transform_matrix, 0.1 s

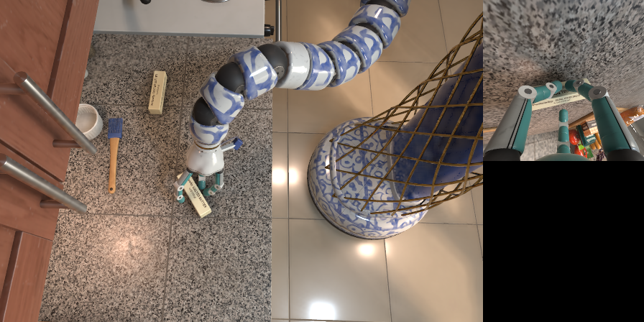R 706 321 26, 13 43 -89, -14 90 41, 38, tips 0 -11 146, 10 6 147, -50 29 147. Camera 602 582 967, 1 -34 -94, -100 -3 0
matrix: -0.982 -0.139 0.125 0.706 -0.073 0.900 0.429 0.321 -0.173 0.413 -0.894 0.026; gripper: 0.038; thumb: 0.000 -0.011 0.146; index: 0.010 0.006 0.147; middle: -0.050 0.029 0.147

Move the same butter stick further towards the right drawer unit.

matrix: -0.982 -0.135 0.132 0.708 -0.065 0.899 0.434 0.323 -0.177 0.418 -0.891 0.021; middle: -0.051 0.029 0.146
